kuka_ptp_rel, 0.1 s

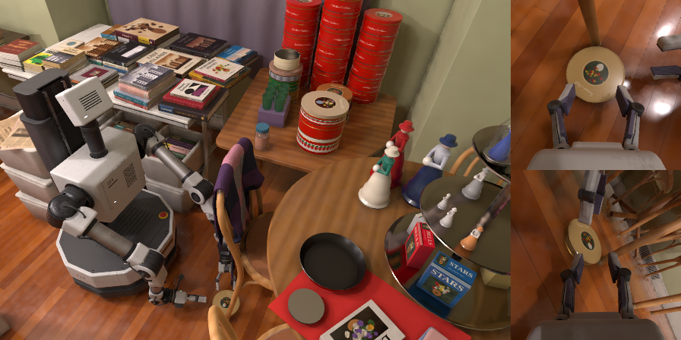R joints 59 -7 71 -19 83 115, 528 -98 78, 86 42 -29, 46 -37 81, 42. L joints 70 -11 49 -81 30 -149, 605 3 72, 28 -60 -75, -91 -42 0, 68. Torso joints 160. Camera 1000 -760 1671, -25 69 -68, 93 38 4

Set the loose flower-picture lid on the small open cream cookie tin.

L: PTP_REL {A1 -0.02, A2 0.07, A3 0.21, A4 0.80, A5 0.38, A6 -0.84}
